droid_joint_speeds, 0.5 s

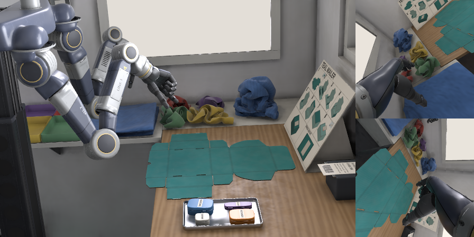R joints 1 37 -40 115 14 -99 -42, 460 -9 221, 57 -29 -77, 25 95 -18, 72, tips 15 -12 123, 15 106 124, 6 43 74, -10 40 66, -22 39 60. L joints 48 19 9 122 31 -115 -37, 337 402 168, 0 0 -100, -100 0 0, 96, tips 15 12 123, 21 -106 124, 4 -106 125, -13 -107 122, -28 -104 102. Torso joints 621. Base. Camera 538 -1770 810, -3 94 -34, 100 1 -6

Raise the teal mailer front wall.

[0.86, 0.04, -0.61, 0.07, 0.52, 0.21, -0.48, 0.26, 0.000, 0.000, 0.000, 0.000, 0.000, 0.000, 0.000, 0.000, 0.000, 0.000, 0.000, 0.000, 0.000, 0.000, 0.000, 0.00, 0.00, 0.00, 0.00, 0.00, 0.00, 0.00, 0.00, 0.000, 0.000, 0.000, 0.000, 0.000, 0.000, 0.000, 0.000, 0.000, 0.000, 0.000, 0.000, 0.000, 0.000, 0.000, -0.001, 0.000, 0.000, 0.000]
